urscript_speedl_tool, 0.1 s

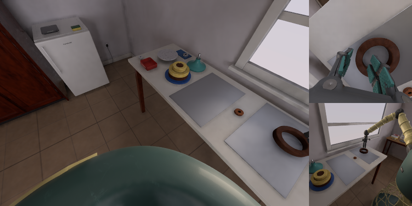R 740 525 207, 0 100 0, -96 0 27, 52. Camera 602, 0 79 62, 100 0 0

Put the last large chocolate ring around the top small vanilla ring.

speedl(in_tool([0.001, 0.001, 0.007, 0.00, 0.00, 0.00]), a=5)
rq_move(137)
